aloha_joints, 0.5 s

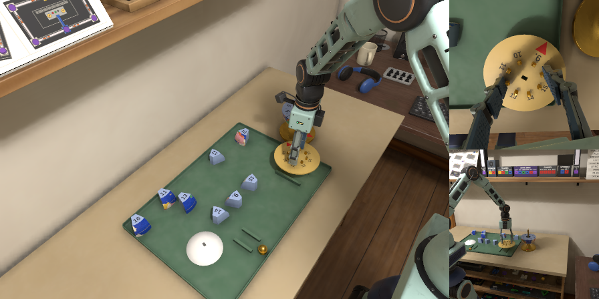R joints 18 41 -13 105 15 36 -53, 461 -227 88, 0 0 -100, 22 -97 0, 65. Torso joints 430. Base. Camera 198 425 791, 45 -53 -72, -78 -63 -3
[0.312, 0.721, -0.223, 1.828, 0.258, 0.622, -0.919, 0.47, 0.430, 0.000, 0.000, 0.000]

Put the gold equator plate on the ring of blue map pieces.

[0.172, 0.712, -0.487, 1.738, 0.448, 0.800, -0.221, 0.36, 0.430, 0.000, 0.000, 0.001]
